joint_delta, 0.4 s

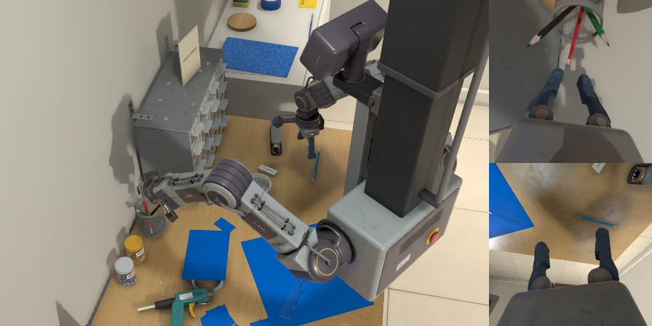R joints 148 7 34 104 36 -46 116, 384 -127 186, -1 -2 -100, 90 -44 0, 72. L joints 140 18 -10 92 -18 -3 -33, 564 311 190, 74 -16 -66, 28 96 9, 22. Torso joints 380. Base. Camera -455 853 1400, 53 -47 -71, -67 -74 -2

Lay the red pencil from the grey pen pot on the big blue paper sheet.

L427505521450492531495500
